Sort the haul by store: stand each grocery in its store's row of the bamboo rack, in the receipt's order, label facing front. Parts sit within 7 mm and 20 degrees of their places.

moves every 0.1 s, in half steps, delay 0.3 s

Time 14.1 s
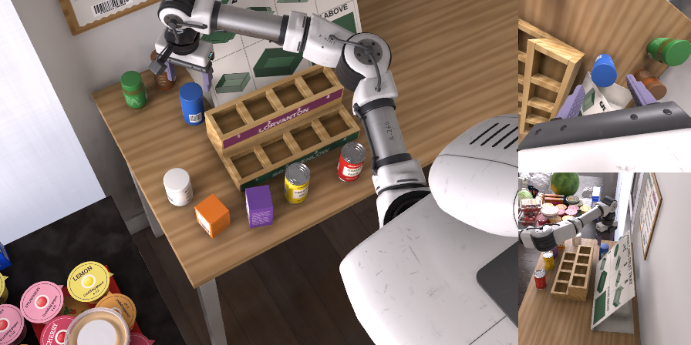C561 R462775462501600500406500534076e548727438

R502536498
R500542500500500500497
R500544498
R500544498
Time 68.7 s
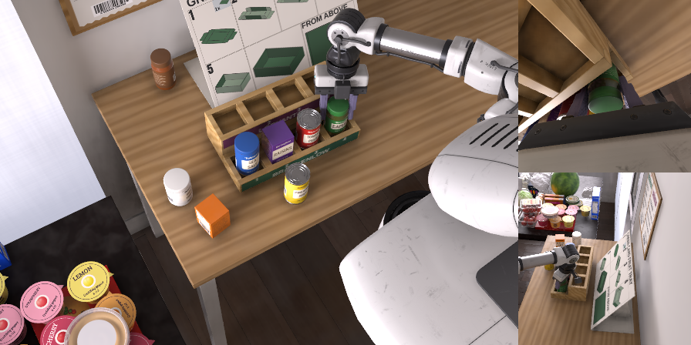C561 R544792451500597474600501502050e620724419

R500500498500500500514
R500500498500500500508
hold
hold
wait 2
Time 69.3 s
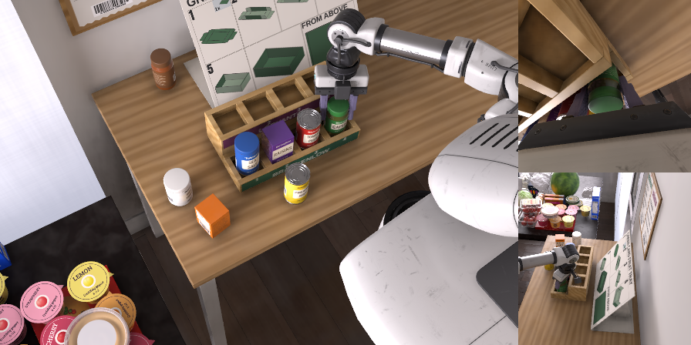C561 R544792451499597474600501502050e620724419

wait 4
R500498500
R500494502
R500480502
R499466504
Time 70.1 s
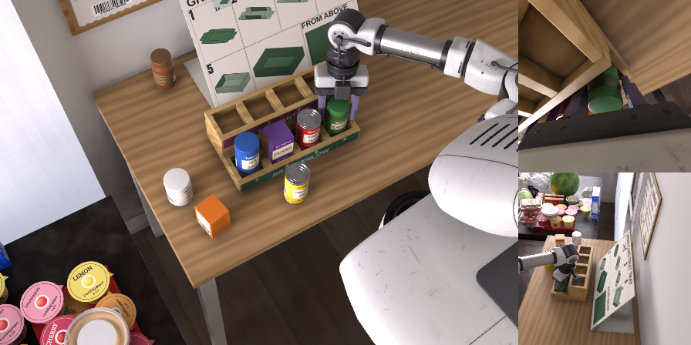C561 R544792451500597474600501502058e620724419

R501456504
R501450504
R501446506
R499446508
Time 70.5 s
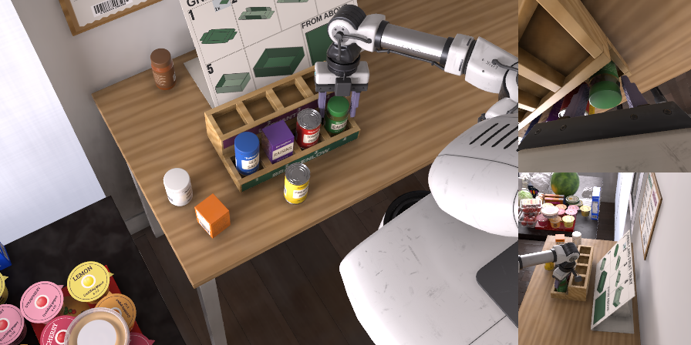C561 R544789452500597474600501502058e620722418

R493450505502494500500
R485452504502486500504
R475458502504478501500
R469464505506472501506
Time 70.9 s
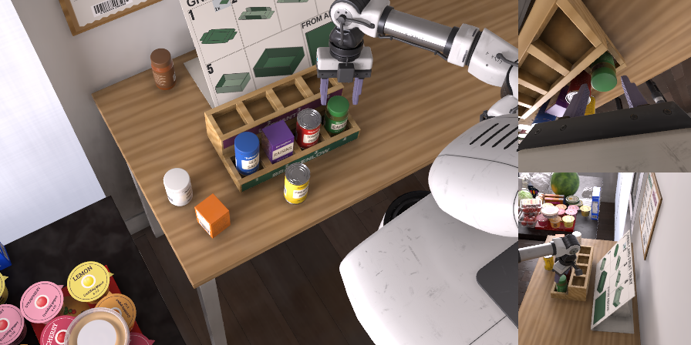C561 R545778453499597474600501502058e619717417

R469470503506470501500
R471474501504474501500
R482484499502484500500
R490492500502492500500
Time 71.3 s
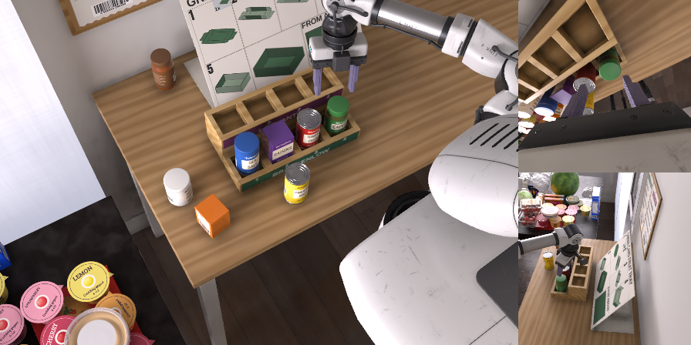C561 R540769454502597477599501516064e615714419

hold
hold
hold
R498500500500498500500
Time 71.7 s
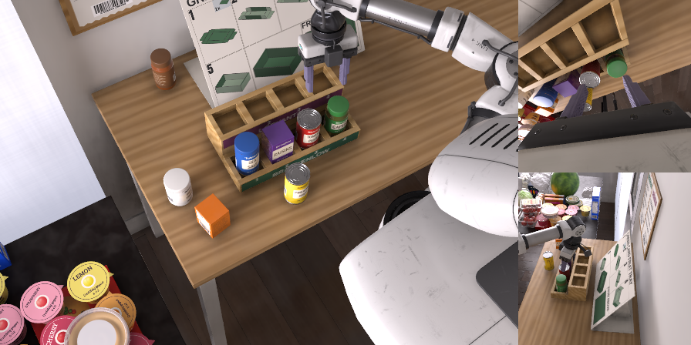C561 R536765454505598480596501529064e611712420

R496500499500496500500
R486500498498486500500
R476500498498476500500
R465502500498468498500
R457502501498464498500
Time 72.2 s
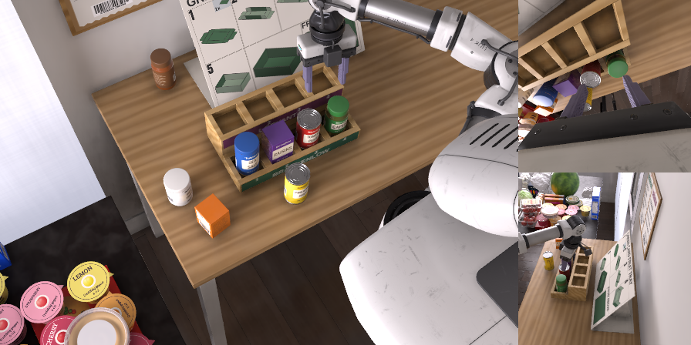C561 R535765454505598480595501531064e611712421

R453502500498460500500
R453502500498460500503
R453502502498460500500
R453500502498460498500
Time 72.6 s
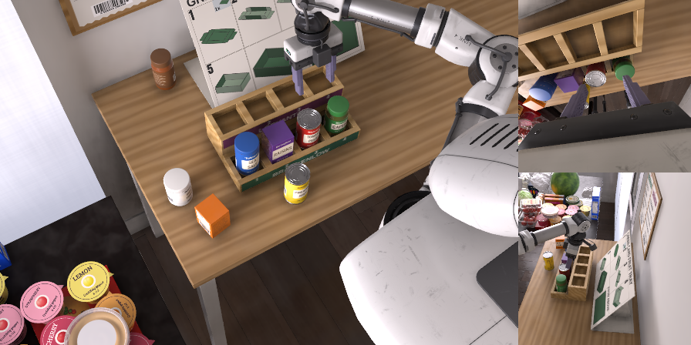C561 R529766454510598480587501549064e604713425

R455500502500460498500
R455500502500460498500
R457500503498460498500
R455500502498460498500
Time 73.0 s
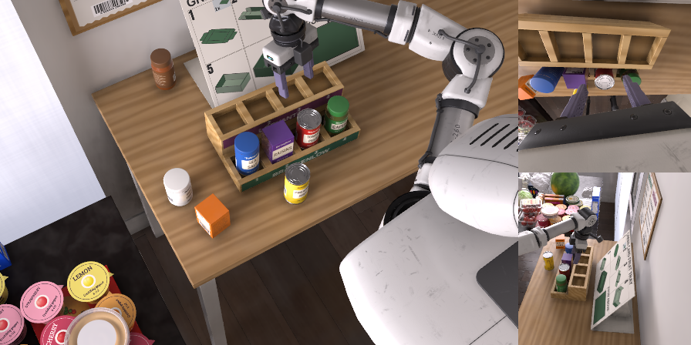C561 R519766454516597483569501572067e593715431

R455500502500462500500
R453500502500462500500
R451500502500460498500
R451498500500460498503
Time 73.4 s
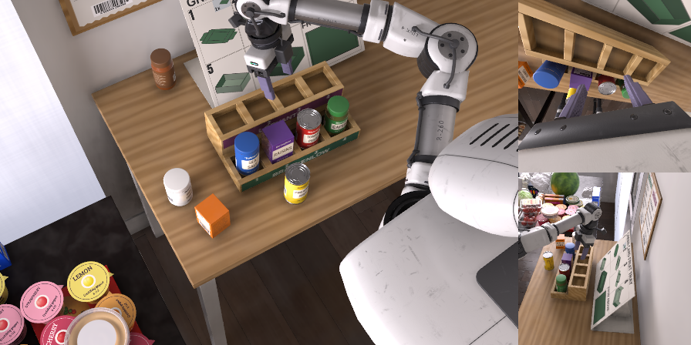C561 R510766455522597487546501589067e583716434

R453498500500460498500
R455498504500460498500
R453500504500460498500
R451502504500460498500
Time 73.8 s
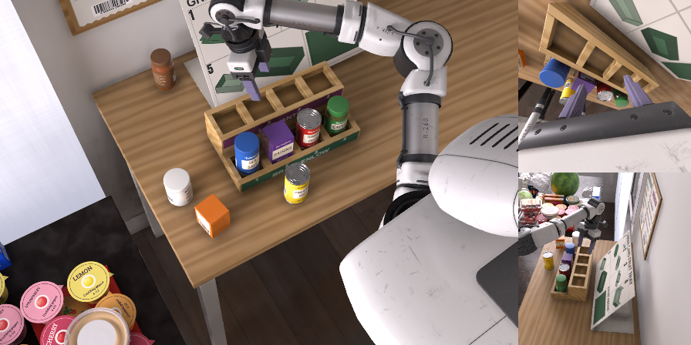C561 R500766455526596494519501598067e572716436

R451502502500460498500
R451500504500460498500
R451502504500460498500
R453502504502462498500
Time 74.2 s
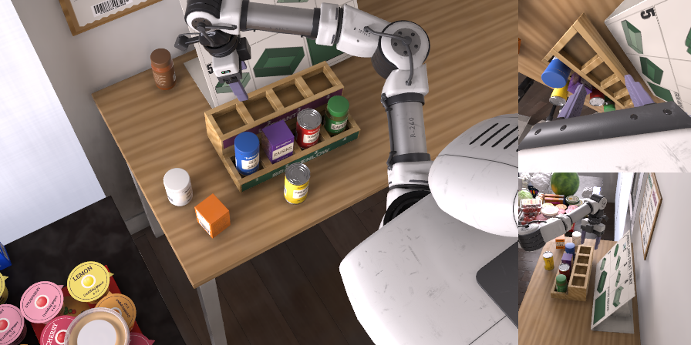C561 R490766455528596502491501600070e562717436

R453504504502462498500
R453502504502460498503
R453502504502460498500
R451500504502460498500
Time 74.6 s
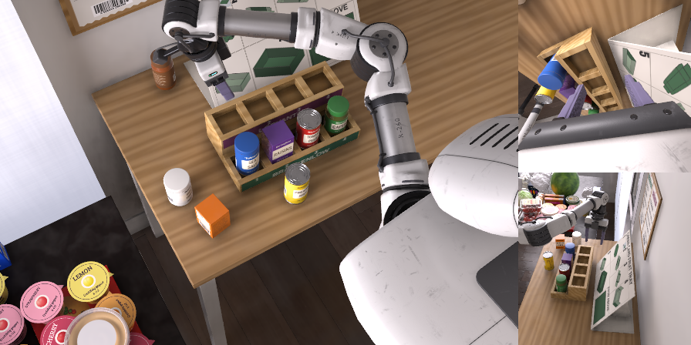C561 R480766456528595510463501593070e553718436

R451500504502460498500
R450498506502460498500
R450498506502460498500
R451498504502460500500
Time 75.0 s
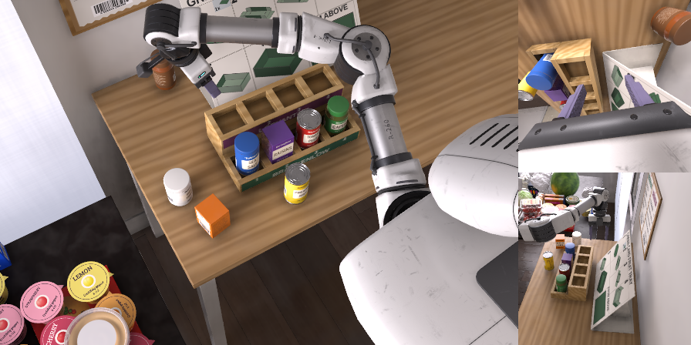C561 R470766457525595519439501579073e545718434

R451502504502460500500
R452504506502462498500
R457508517502464498500
R463514528504468499500
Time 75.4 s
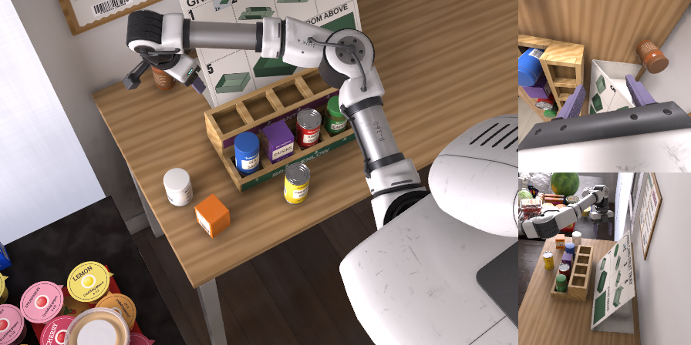C561 R460766458520594526419501558073e538718433

R471520540506470499500
R474524544506472499500
R478526547506474499500
R479526549506474499500
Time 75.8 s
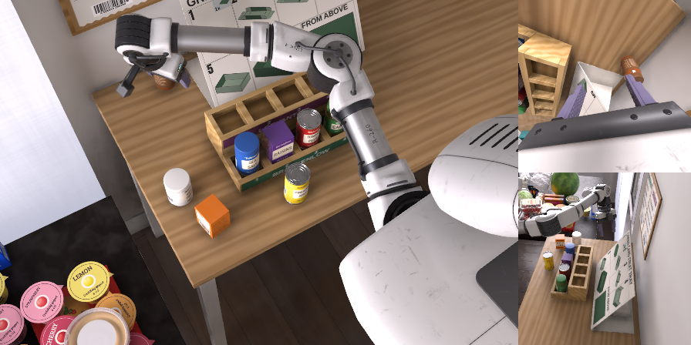C561 R451767461514594532407501536073e533720431

R479526549508474499500
R478524547508474499500
R480524543506478501500
R484520536504482501500
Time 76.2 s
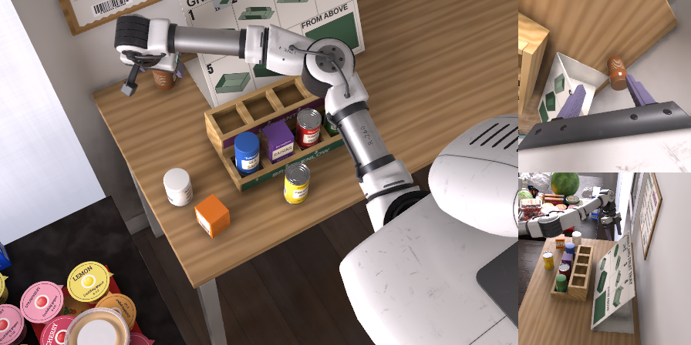C561 R446773470508592538402501517073e531723431

R490512523504488501500
R496504511
R499502504502498500500
hold
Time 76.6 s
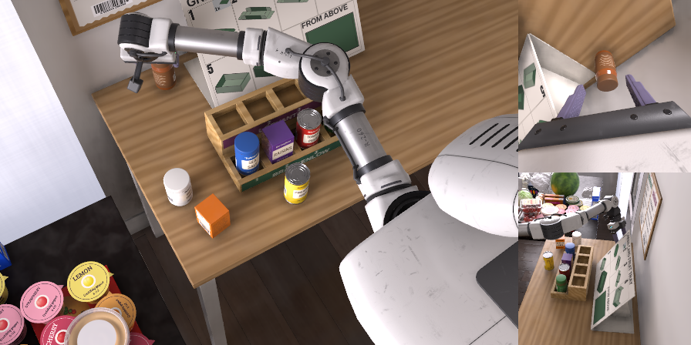C561 R442778479502590543400501502073e529727432

hold
hold
hold
R500502502
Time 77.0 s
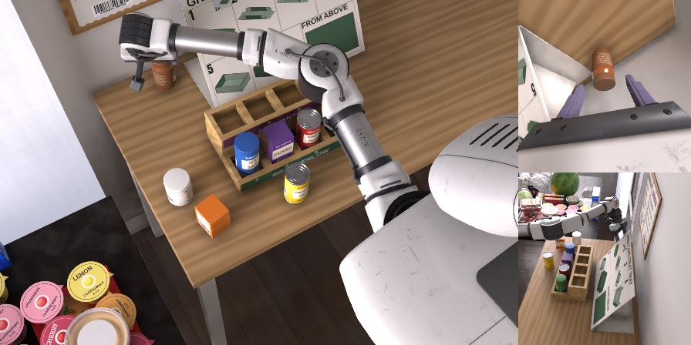C561 R442778481500590544400501499073e529727432

R499510504
R501518508
R500524512
R502526514
R500528514
R500528514
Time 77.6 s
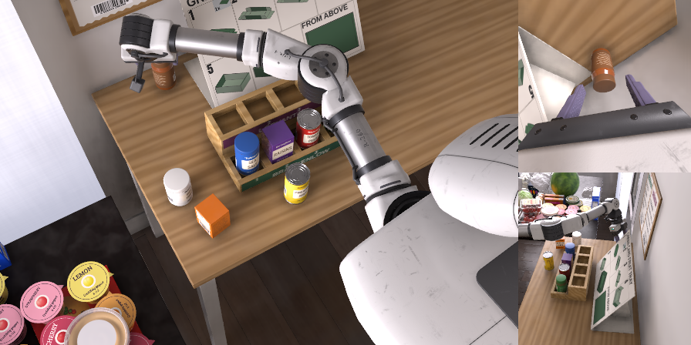C561 R442780482500590544400501499073e529728432

R498530514
R500530514500500500497
R500528514500500500497
R502528514500500500497
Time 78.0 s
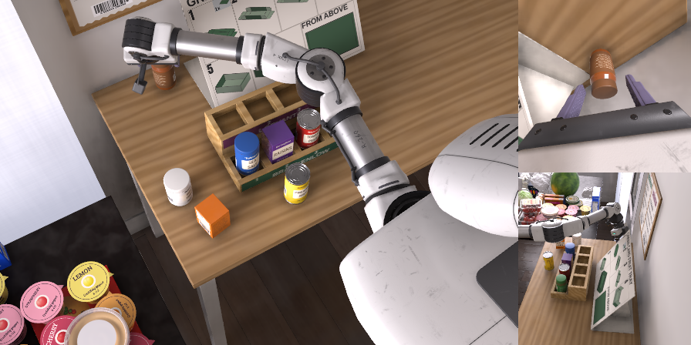C561 R442786485500590544400501499073e528731432

R502526514
R502522513
R501512506
R500506502
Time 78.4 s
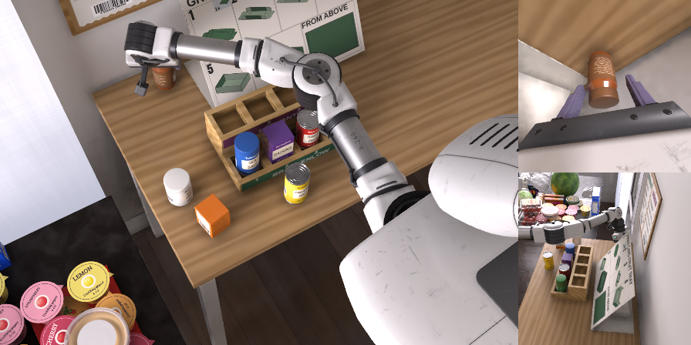C561 R442792487500590544400501499073e527735432

hold
hold
hold
R502500500500500500493
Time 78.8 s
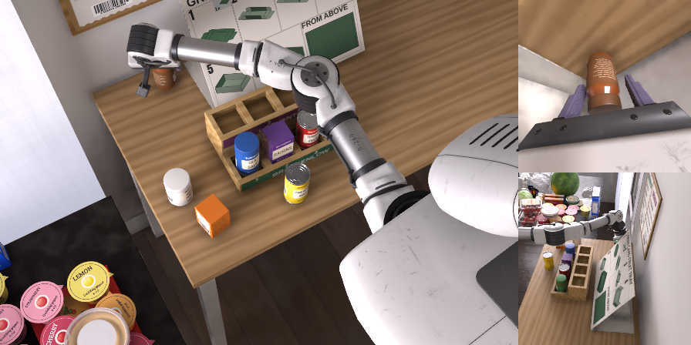C561 R442795489500590544400501499070e527736432

hold
hold
hold
R500500500500500500493
hold
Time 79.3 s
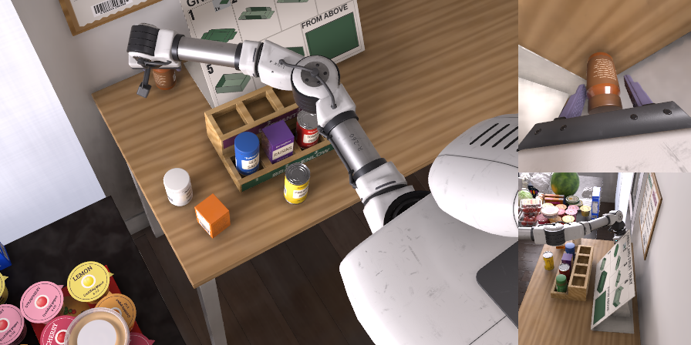C561 R442795489500590544400501499063e527737432

R500500500500500500493
hold
R498500500500500500493
hold
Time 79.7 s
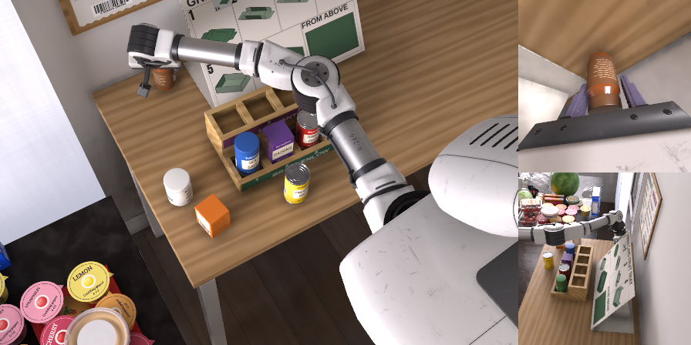C561 R442795489500590544400501499051e527737432

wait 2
R500498498
R501496496
R501490494
R500480490
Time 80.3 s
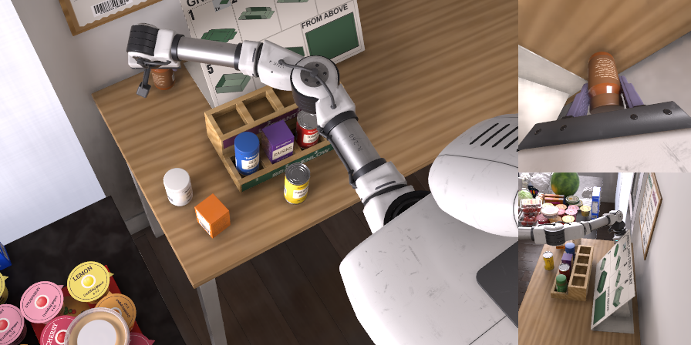C561 R442795489500590544400501499051e527737432

R498470486
R499462482
R502462476500504500500
R506464466500510500500
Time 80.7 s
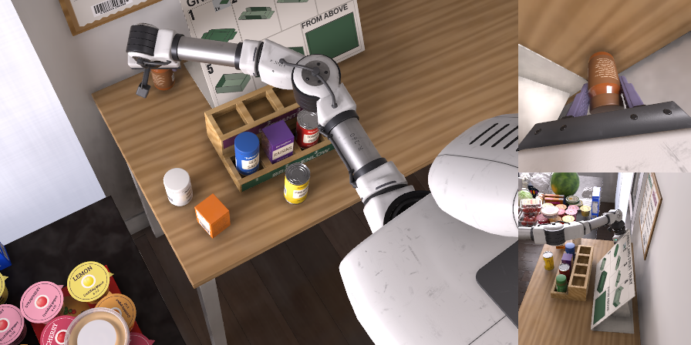C561 R442793488500590544400501499051e527735432

R507464457500520500500
R511464445500528500500
R512464439500532500500
R514464440498534500500e493484493
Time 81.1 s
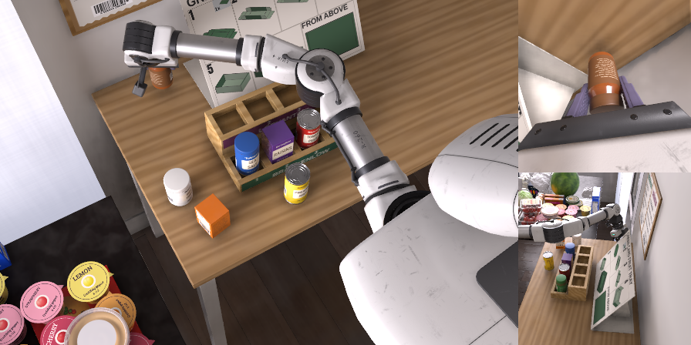C561 R442786483502590544400501502051e529731432

R514466440498534500500
R516468440500534500500
R515470448500530500500
R513476458500524500500
